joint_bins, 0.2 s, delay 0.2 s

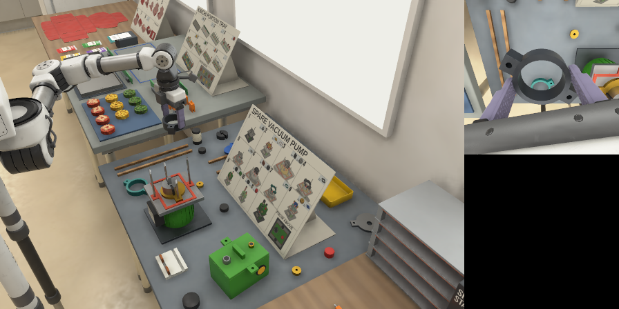R joints -77 92 80 110 85 98 133, 673 175 238, 0 0 -100, 23 -97 0, 76. Torso joints 688. Base. Camera 314 -945 953, 36 71 -60, 88 -48 -3

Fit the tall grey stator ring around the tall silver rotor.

132 132 125 148 121 124 78 152 128 128 128 128
